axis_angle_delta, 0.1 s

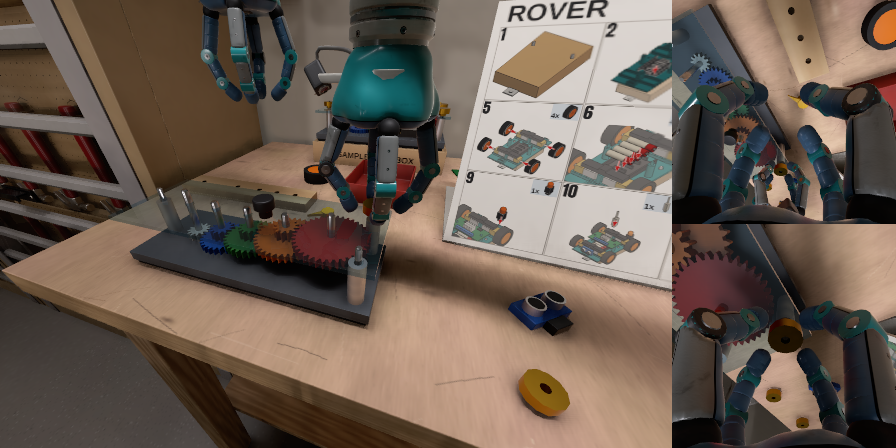R 370 98 84, -1 -1 -100, 39 -92 1, 35, tips 0 -24 123, 24 0 123, 0 24 124, -24 0 123. L 426 284 173, 0 0 -100, 86 50 0, 36, tips 0 25 123, 24 0 123, 0 -25 123, -25 0 123. Base. Head 26 33. Camera 157 39 198, 75 37 -55, 44 -90 0

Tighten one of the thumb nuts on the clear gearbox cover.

right position: 0.0 0.0 0.0; rotation: 0.00 0.01 1.00 6.0; gripper: 3.5; thumb: 0.0 0.0 0.0; index: 0.0 0.0 0.0; middle: 0.0 0.0 0.0; ring: 0.1 0.0 0.0
left position: 0.0 0.0 0.0; thumb: 0.0 0.0 0.0; index: 0.0 0.0 0.0; middle: 0.0 0.0 0.0; ring: 0.0 0.0 0.0
base: 0.0 0.0 0.0
